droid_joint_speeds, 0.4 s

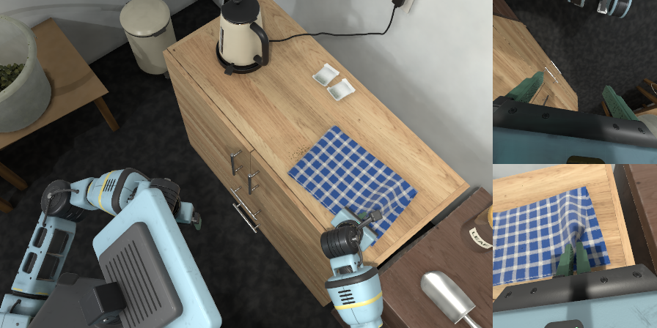R joints 118 93 -64 116 58 -81 -120, 510 -583 574, 56 -44 -70, -62 -79 0, 7. L joints 135 -3 -64 91 97 -115 97, 426 -70 607, 0 0 -100, 0 100 0, 110. Torso joints 204. Camera 121 -319 1767, 39 6 -92, 12 -99 -2

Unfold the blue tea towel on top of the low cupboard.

[0.06, -0.13, 0.12, -0.04, -0.02, -0.17, -0.03, 0.95, 0.00, 0.00, 0.00, 0.00, 0.00, 0.00, 0.00, 0.00, 0.000]
